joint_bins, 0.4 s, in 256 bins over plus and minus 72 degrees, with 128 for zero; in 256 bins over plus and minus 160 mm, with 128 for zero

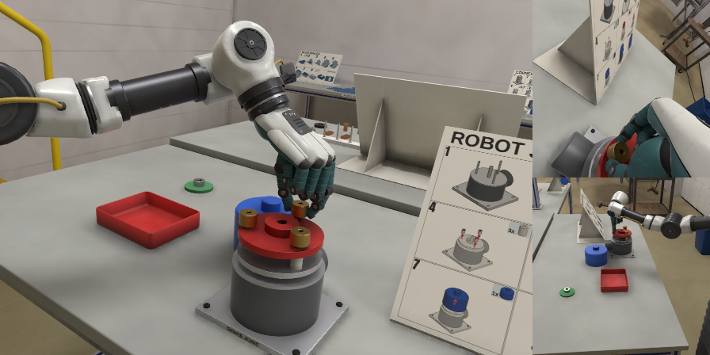R joints 65 29 38 -18 -84 59, 566 -620 152, 1 1 -100, 10 -100 -1, 9, tips 16 30 124, 16 64 125, 7 44 68, -10 40 60, -21 40 55. Torso joints 335. Base. Camera 79 -900 387, 77 54 -33, 60 -80 8

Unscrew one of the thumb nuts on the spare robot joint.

108 142 160 174 136 74 0 128 128 128 128 128 128 128 128 125 128 128 127 128 129 126 128 128 128 128
